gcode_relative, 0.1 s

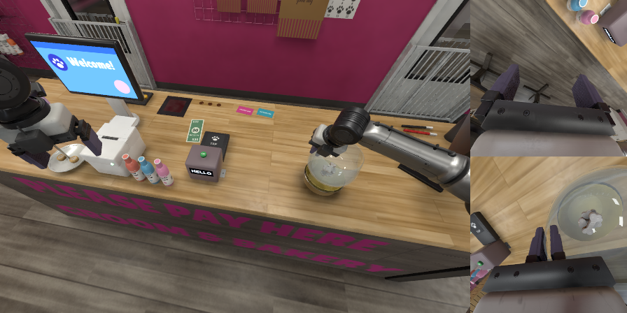R 525 -420 171, 33 -3 -94, -68 -70 -21, 10. L 581 230 357, 0 0 -100, 0 -100 0, 94. Camera 229 -24 678, 56 -19 -80, -32 -95 0

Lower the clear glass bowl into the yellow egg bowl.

T1 G91 G1 X0.5 Y0.2 Z-1.7 A0.0 B0.0 C0.0 S0.3
